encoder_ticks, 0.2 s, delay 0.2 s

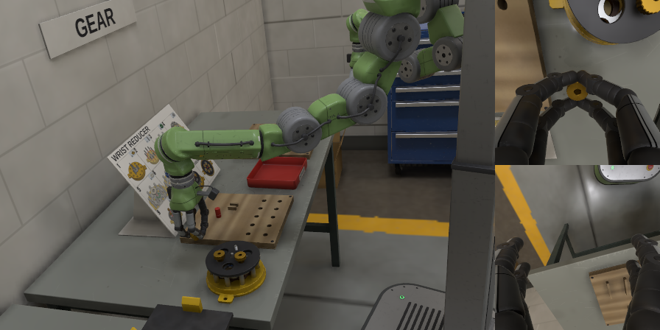R joints 31 -37 91 64 107 163 -14, 377 -372 144, 0 0 -100, 0 100 0, 126, tips 18 -74 147, 18 74 147, -18 74 147, -18 -74 147. L joints 44 27 37 38 135 127 12, 473 579 68, 0 -1 -100, -21 98 -1, 0, tips 19 5 146, 18 -7 145, -18 -6 146, -18 6 146. Torso joints 774. Base. Camera -291 1336 761, 54 -72 -44, -83 -54 -14
2397,1627,3082,2776,3263,3902,1889,126,18,-74,147,18,74,147,-18,74,147,-18,-74,147,2554,2352,2464,2482,3584,3497,2190,0,19,5,146,18,-7,145,-18,-6,146,-18,6,146,774,0,0,2048

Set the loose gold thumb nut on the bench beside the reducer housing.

2398,1627,3082,2776,3263,3902,1888,126,18,-74,147,18,74,147,-18,74,147,-18,-74,147,2551,2384,2333,2478,3679,3331,2255,0,18,-4,142,18,7,139,-18,9,138,-18,-10,138,774,0,0,2048
